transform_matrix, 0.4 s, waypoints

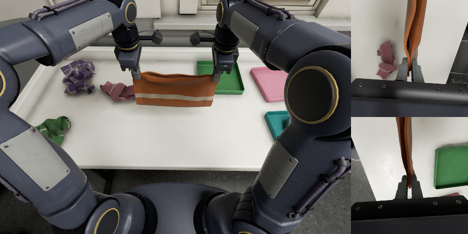R 487 -141 273, 8 -1 -100, 100 -3 9, 7. L 498 137 273, 9 -1 -100, -100 4 -9, 7. Base. Head 0 56. Camera 44 1 681, 56 0 -83, 0 -100 0
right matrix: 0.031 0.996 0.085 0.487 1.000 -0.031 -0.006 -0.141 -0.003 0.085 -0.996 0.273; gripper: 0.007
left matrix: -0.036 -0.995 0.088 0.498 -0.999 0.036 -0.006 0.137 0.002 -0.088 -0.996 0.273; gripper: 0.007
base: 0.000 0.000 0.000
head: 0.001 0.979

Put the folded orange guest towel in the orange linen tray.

right matrix: -0.004 0.996 0.084 0.494 1.000 0.004 -0.003 -0.138 -0.003 0.084 -0.996 0.273; gripper: 0.005
left matrix: 0.000 -0.996 0.088 0.495 -1.000 0.000 -0.002 0.140 0.002 -0.088 -0.996 0.273; gripper: 0.005
head: 0.000 0.979
